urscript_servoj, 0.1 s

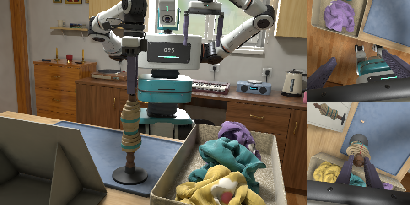R joints 110 15 -94 44 -77 104 -50, 597 -173 317, 0 0 -100, -99 17 0, 29. L joints 129 31 -71 103 -44 115 -91, 280 120 455, 0 0 -100, 0 -100 0, 128. Torso joints 392. Base. Camera 1515 -180 514, -96 8 -25, 8 100 4
servoj([1.9160, 0.2590, -1.6469, 0.7730, -1.3470, 1.8195, -0.8706]) # right
rq_move(198) # right
servoj([2.2456, 0.5446, -1.2386, 1.8018, -0.7720, 2.0070, -1.5934]) # left
rq_move(0) # left
set_torso([0.392])
set_base([0.000, 0.000, 0.0000])

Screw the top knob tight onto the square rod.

servoj([1.9166, 0.2534, -1.6524, 0.7608, -1.3438, 1.8184, -0.7470]) # right
rq_move(210) # right
servoj([2.2449, 0.5447, -1.2388, 1.8014, -0.7726, 2.0072, -1.5943]) # left
set_base([0.000, 0.000, 0.0001])
